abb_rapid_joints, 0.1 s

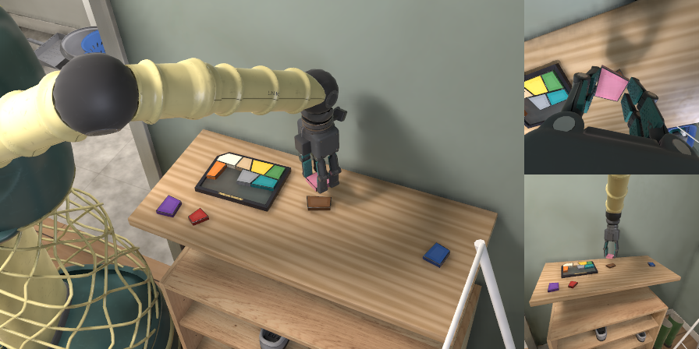R joints 124 18 41 93 -54 -57 16, 795 -61 83, 0 0 -100, 56 -83 0, 48. Torso joints 630. Base. Camera 840 -1040 1076, -12 70 -71, 99 8 -10
MoveAbsJ [123.7,18.2,41.4,93.0,-53.8,-57.4,15.8], vmax, fine, tool0;
g_MoveTo 47.7;
Set_torso [629.8];
Set_base [0.0,0.0,0.0];

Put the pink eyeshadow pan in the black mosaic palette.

MoveAbsJ [123.6,19.3,43.2,95.3,-56.0,-57.9,9.1], vmax, fine, tool0;
g_MoveTo 44.3;
Set_base [0.2,0.0,0.0];
